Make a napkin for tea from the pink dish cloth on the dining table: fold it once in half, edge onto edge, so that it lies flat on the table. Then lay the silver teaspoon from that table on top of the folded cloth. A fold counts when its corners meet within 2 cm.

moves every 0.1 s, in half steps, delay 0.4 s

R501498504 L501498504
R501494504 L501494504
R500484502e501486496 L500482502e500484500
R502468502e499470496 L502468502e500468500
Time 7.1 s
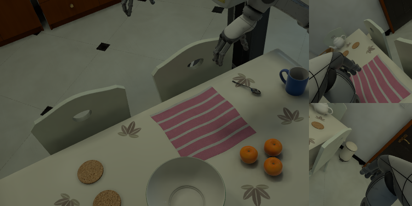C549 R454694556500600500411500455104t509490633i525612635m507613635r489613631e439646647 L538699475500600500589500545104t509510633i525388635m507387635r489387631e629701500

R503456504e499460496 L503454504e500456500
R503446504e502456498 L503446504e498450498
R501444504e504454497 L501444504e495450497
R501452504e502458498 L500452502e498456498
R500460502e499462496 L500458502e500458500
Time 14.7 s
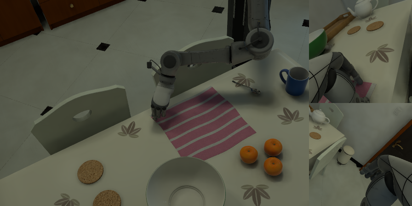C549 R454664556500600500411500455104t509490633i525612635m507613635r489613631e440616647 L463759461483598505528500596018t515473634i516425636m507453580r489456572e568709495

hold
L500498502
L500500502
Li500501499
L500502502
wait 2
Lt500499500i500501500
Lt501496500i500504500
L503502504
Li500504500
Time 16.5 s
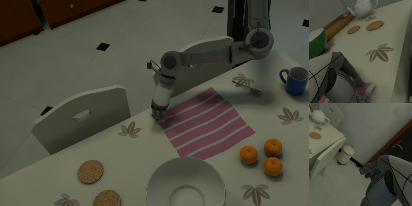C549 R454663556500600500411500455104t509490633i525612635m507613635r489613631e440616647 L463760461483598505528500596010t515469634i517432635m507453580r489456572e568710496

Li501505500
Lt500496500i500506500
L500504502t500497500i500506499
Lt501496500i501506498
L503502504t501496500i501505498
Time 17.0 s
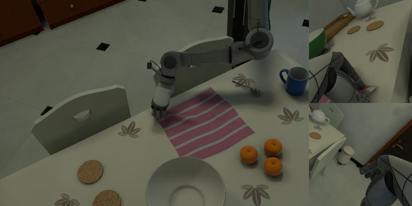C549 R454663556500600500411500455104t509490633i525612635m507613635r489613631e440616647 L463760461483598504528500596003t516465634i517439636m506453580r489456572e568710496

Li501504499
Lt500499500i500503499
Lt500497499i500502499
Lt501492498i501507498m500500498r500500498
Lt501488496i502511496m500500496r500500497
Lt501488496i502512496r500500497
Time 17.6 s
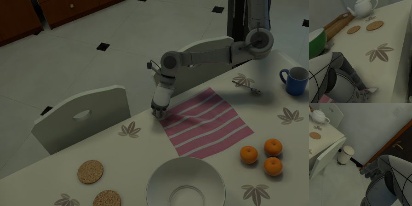C549 R454663556500600500411500455104t509490633i525612635m507613635r489613631e440616647 L463760461483598505528500596000t517460634i518444636m506453580r489456572e568710496

Lt501487496m500500497r500500497
Lt501487496m500500497r500500497
Lt501487496m500500497r500500497
Lt501487496m500500497r500500497
Lt501487496m500500497r500499497
Lt501487496m500500497r500499497
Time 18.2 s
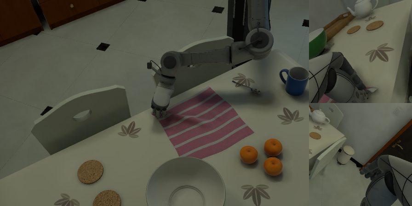C549 R454663556500600500411500455104t509490633i525612635m507613635r489613631e440616647 L463760461483598505528500596000t517460634i518445636m506453576r489456568e568710496

Lt501487496i502512495m500500497r500499497
L507490505500504500500t501487496m500499497
L513470508500510500500t501487496r500499498
L522450513500518500500t501487496
L531438518500526500500t501488496r500499499
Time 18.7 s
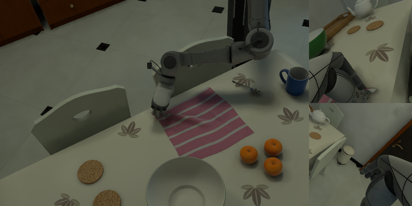C549 R454663556500600500411500455104t509490633i525612635m507613635r489613631e440616647 L463760461483598505528500596000t517460634i518445636m507453571r489455563e568710496

L535444519500532500500t501488496
L533460518500534500500t501488496r500499500
L531474516502534500500t501488496
L529480516502534500500t501488496
L531480518500534500500t501488496e541452488
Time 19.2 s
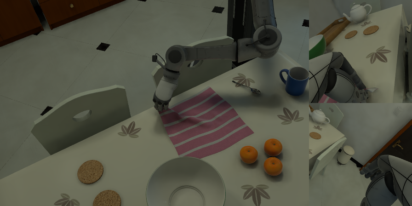C549 R454664556500600500411500455104t509490633i525612635m507613635r489613631e440616647 L468751463484598507540500592000t517459634i518444636m507452568r489454560e576704492

L531480518500534500500t501488496
L531482516502534500500t501488496
L529484516502534500500t501488496
L529486516500534500500t501488496
L529490518500534500500t501488496
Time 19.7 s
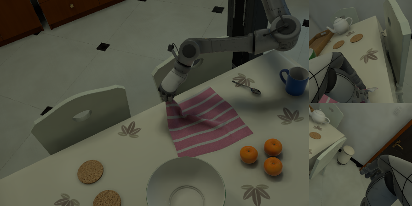C549 R454664556500600500411500455104t509490633i525612635m507613635r489613631e440616647 L477744468488599511569500572000t517459634i518444636m507452568r489453560e591690488

L531498518502534500500t501488496
L531502518502534500500t501488496
L531506516500534500500t501488496
L529510516500534500500t501488496
L529512518502534500500t501488496
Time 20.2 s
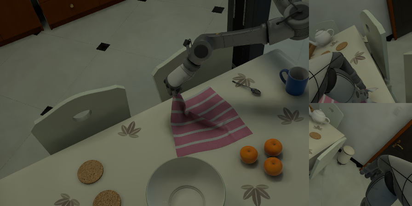C549 R454664556500600500411500455104t509490633i525612635m507613635r489613631e440616647 L484741472492599514587500550000t517459634i518444636m507452568r489453560e598680487

L529514518502534500500t501488496
L531514518500534500500t501488496
L531514518500534500500t501488496
L533518520502534498500t501488496
L538526523502534498500t501488496
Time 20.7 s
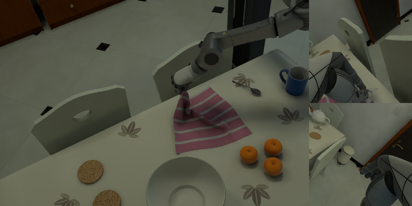C549 R454664556500600500411500455104t509490633i525612635m507613635r489613631e440616647 L492744477497599516598500520000t517459634i518444636m507452568r489453560e602670487

L542536526500530500500t501488496
L546544528500526500500t501488496
L542540524502520498500t501488496
L531530518502512498500t501488496
L518518512500506500500t501488496
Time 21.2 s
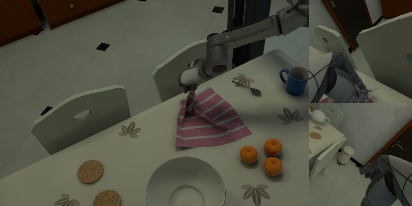C549 R454664556500600500411500455104t509490633i525612635m507613635r489613631e440616647 L501750482502599517599500488000t517459634i518444636m507452568r489453560e604668488

Lt501488496
Lt501488496
Lt501488496
Lt501488496
Lt501491497i502509497m500500501r500501501
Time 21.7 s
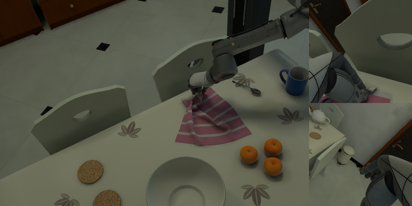C549 R454664556500600500411500455104t509490633i525612635m507613635r489613631e440616647 L510759486505599517596500473000t517459634i518444636m507452568r489453560e607671489

Lt499501499i500497500m500499504r500502505
Lt498510500i498486500m500501509r500504508
Lt498512500i498484500m500502509r500502508
Li498486500m500502505r500501506
Li499494500m500500503
Li500498500
hold
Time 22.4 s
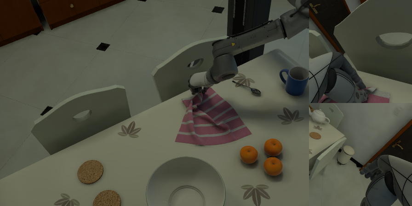C549 R454664556500600500411500455104t509490633i525612635m507613635r489613631e440616647 L510759487505599517596500473000t517462634i518440636m507452573r489456565e607671489

Lm500500501
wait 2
L502476502t500502500i500498500
L502450502
L500430498500496500500
L497424494498492498500
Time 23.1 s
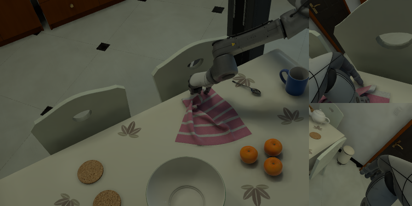C549 R454664556500600500411500455104t509490633i525612635m507613635r489613631e440616647 L510759487505599517596500473016t515472634i517427636m507453580r489457571e607671489

L494442487497480496500
L491468479495468497500
L490486475495464497500
L490492473495464497500
L490494475493464497500
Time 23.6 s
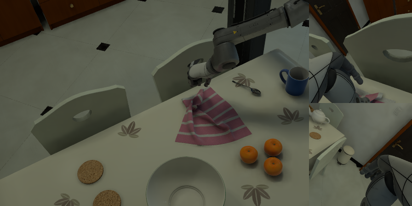C549 R454663556500600500411500455104t509490633i525612635m507613635r489613631e440616647 L509745485505599515597499478018t515473634i517425636m507453580r489457571e609661489

L490492475494464499500e496500499
L490494475494464499500
L488492473493464497500
L488494473493464497500
L488494473493462497500
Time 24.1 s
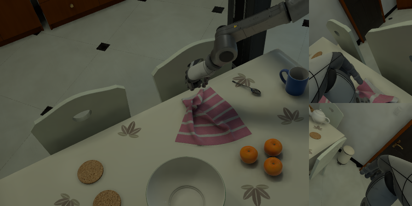C549 R454664556500600500411500455104t509490633i525612635m507613635r489613631e440616647 L506741477504599513599495511018t515473634i517425636m507453580r489457571e609655490

L490494473493462497500
L490494473493464497500
L490492473492464497500
L490494475493464497500
L488494475493464497500
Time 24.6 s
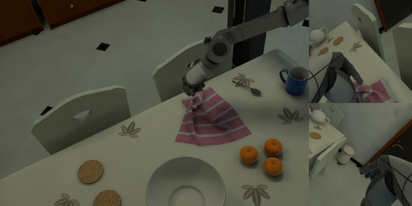C549 R454664556500600500411500455104t509490633i525612635m507613635r489613631e440615647 L503740469503599510589493544018t515474634i517425636m507453580r489457571e608659489

L488494475493464495500
L488492473493464495500
L490494473493464495500
L490494475493464497500
L490494475493464497500
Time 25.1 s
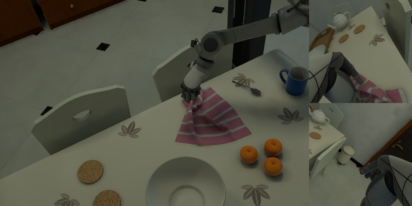C549 R454664556500600500411500455104t509490633i525612635m507613635r489613631e440615647 L500739462503600506569494572018t515474634i517425636m507453580r489457571e605668488

L488494475493464495500
L488494473495464495500
L488496473495464495500
L488500473493464495500
L486504472493464495500
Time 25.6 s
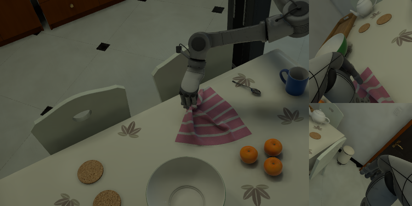C549 R454663556500600500411500455104t509490633i525612635m507613635r489613631e440615647 L497737453505600502541496591018t515474634i517425636m507453580r489457571e596677486

L486510470495464495500
L485520468499464492500
L485526466501464492500e422524507
L483532464499464492500
L482536462499464492500
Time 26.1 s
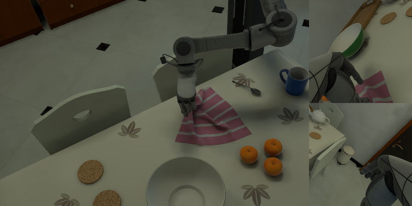C549 R454663556500600500411500455104t509490633i525612635m507613635r489613631e440615647 L494738445508600500507499600018t515474634i517425636m507453580r489457571e582685486

L485534466499468494500
L488530471499474494500
L491522477499478494500
L494516485499484496500
hold
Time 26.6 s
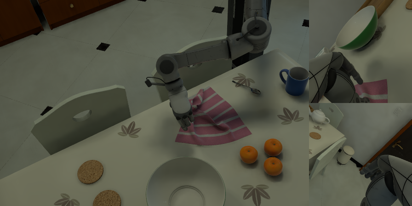C549 R454664556500600500411500455104t509490633i525612635m507613635r489613631e440615647 L489746434514599505473499596018t515474634i517425636m507453580r489457571e562692488

L500500502
hold
hold
hold
hold
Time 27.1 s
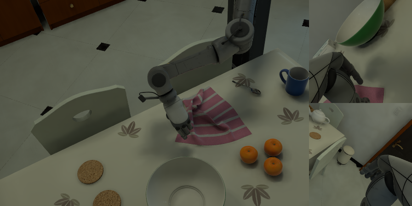C549 R454664556500600500411500455104t509490633i525612635m507613635r489613631e440615647 L487751429516598508459500591018t515474634i517425636m507453580r489457571e548694492

hold
L503498504
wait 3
L499512504500498500500
L499528506500496500500
L499532506
L499528504498498500500
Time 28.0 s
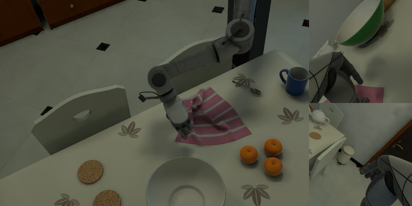C549 R454664556500600500411500455104t509490633i525612635m507613635r489613631e440615647 L487751429516598507460500592018t515474634i517425636m507453580r489457571e548694492

L499522504
L501516504500498500500
hold
hold
hold
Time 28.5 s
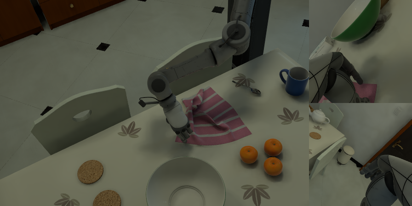C549 R454664556500600500411500455104t509490633i525612635m507613635r489613631e440615647 L486759430516598508458500591018t515474634i517425636m507453580r489457571e546697494

hold
Li499500500
L503502504
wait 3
Lt500497500i500504500
L503502506t501496500i500505500
Li500506500
Lt501496500i501507500
Li501507499
Lt500497500i501508499
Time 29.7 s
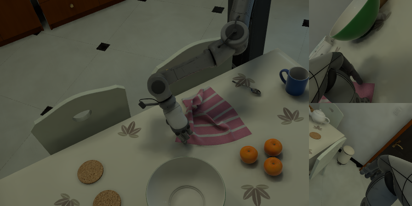C549 R454664556500600500411500455104t509490633i525612635m507613635r489613631e440615647 L486760430516598507457500590018t515473634i516425636m507453580r489457571e545698495

Lt501497500i501508499
L501502504
Lt501497501i501507500
Lt501497501i501506500
Lt501496500i501507499
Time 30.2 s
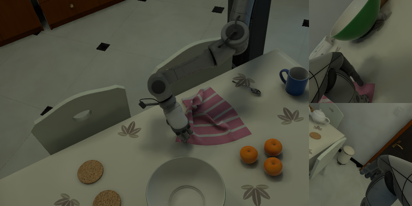C549 R454663556500600500411500455104t509490633i525612635m507613635r489613631e440615647 L487760430516598507457500590010t516467634i516431636m507453580r489457571e545698495

Lt501494500i501510499
L501502506t501494500
Lt501495500i501508499
Lt501494500i502509498
Lt501494500i501507498
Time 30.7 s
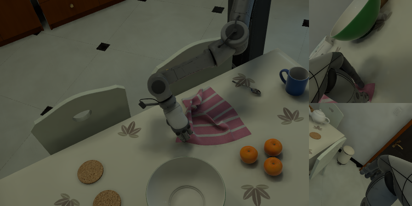C549 R454663556500600500411500455104t509490633i525612635m507613635r489613631e440615647 L487760430516598507457500590003t516463635i517436637m507453580r489457571e545698495

L501502504t501495498
L501502504t501490496i502513496m500500498r500499498
Lt502485494i503517494m500500496r500500497
Lt502485495r500500497
Lt502485495m500500497r500500497
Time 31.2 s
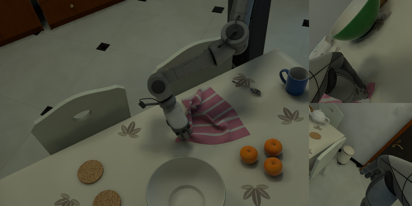C549 R454663556500600500411500455104t509490633i525612635m507613635r489613631e440615647 L487760430516598508457500590000t517458636i518442636m507453580r489457571e545698495

Lt501485495m500500497r500500497
Lt502485495m500500497r500500497
Lt502485495m500500497r500499497
Lt502485495m500500497r500499497
L503496504t502485495m500500497r500499497
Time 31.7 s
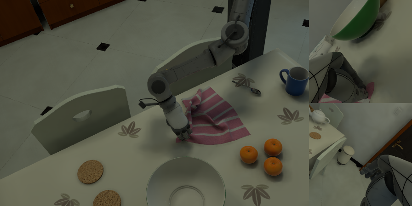C549 R454663556500600500411500455104t509490633i525612635m507613635r489613631e440615647 L487760430516598508457500590000t517458635i518443636m507453576r489456567e545698495

L511480505498502502500t502485495m500500497r500499497
L521458505495504507500t502484495m500499497
L533436505493506511500t502484495r500499499
L543428506494508515500t502484495r500499499
L547436505495510521500t502484495m500499499
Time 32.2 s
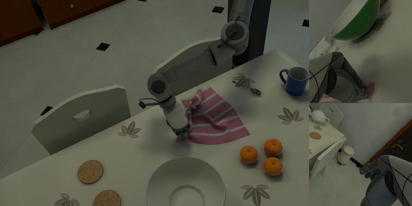C549 R454664556500600500411500455104t509490633i525612635m507613635r489613631e440615647 L487760430516598508457500590000t517458635i518444636m507453571r489455563e545698495

L549448505493512525500t502484495
L551458505493514525500t502484495e607472489
L555464504494514527500t502483495
L555470504492516527500t502483495
L555476506492516527500t502483494
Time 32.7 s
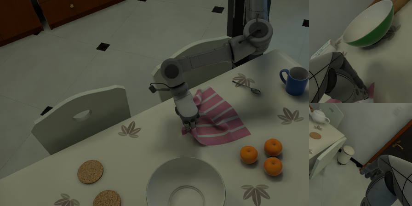C549 R454663556500600500411500455104t509490633i525612635m507613635r489613631e440615647 L495745431504600501463500593000t517459636i519445636m507452568r489454560e566694489

L553484507494514529500t502483494i502515494
L553494505494514529500t502485495
L553504505496514529500t502484495
L553512505498516529500t502484495e585480532
L553518505498516529500t501489497i501506498m500500501r500500501
